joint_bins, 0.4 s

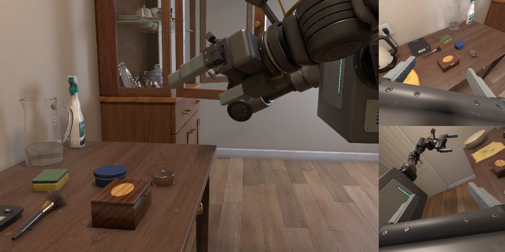R joints 53 24 -9 124 -82 28 -74, 393 -64 1066, -24 95 -19, 91 15 -39, 110. L joints 75 110 -60 138 -31 5 -96, 422 421 1046, 80 -42 -43, -56 -77 -30, 110. Torso joints 605. Camera 357 969 1097, 16 -97 -19, -99 -16 -1

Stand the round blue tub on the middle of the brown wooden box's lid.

128 128 128 128 128 128 128 255 122 43 164 112 38 83 180 255 128
